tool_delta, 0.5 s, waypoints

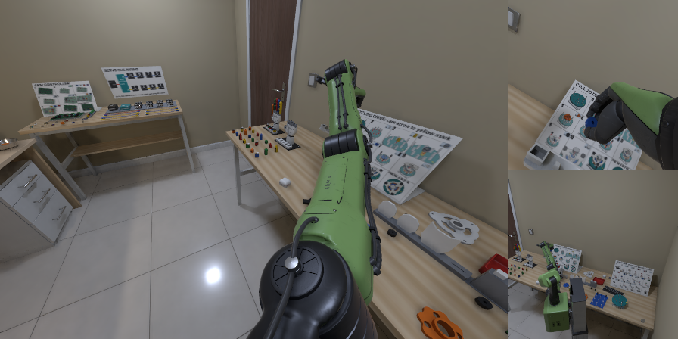R 391 213 721, 22 94 25, 84 -31 44, 17, tips 15 29 124, 24 60 125, 5 62 125, -10 43 56. Base. Head -60 35. Camera 515, 0 57 82, 100 0 0

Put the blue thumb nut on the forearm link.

R476442519534492509485t502511497i499493498m501496498r500500500 B500500500 E500500
